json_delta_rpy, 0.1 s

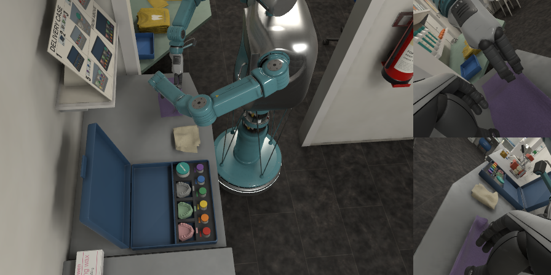R 408 -45 71, 0 0 -100, 8 100 0, 36, tips 15 21 124, 21 72 125, 4 72 126. L 492 28 70, -1 0 -100, -16 99 0, 36, tips 15 -21 124, 21 -72 125, 4 -73 125. Base. Camera 394 1170 1454, -6 -54 -84, -100 6 4

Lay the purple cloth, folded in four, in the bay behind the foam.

{"right": {"position": {"x": 1.4, "y": 11.2, "z": -5.5}, "rotation": {"roll": 0.0, "pitch": -0.8, "yaw": 2.5}}, "left": {"position": {"x": -0.8, "y": -7.8, "z": -6.3}, "rotation": {"roll": -0.1, "pitch": 1.0, "yaw": -1.8}}}
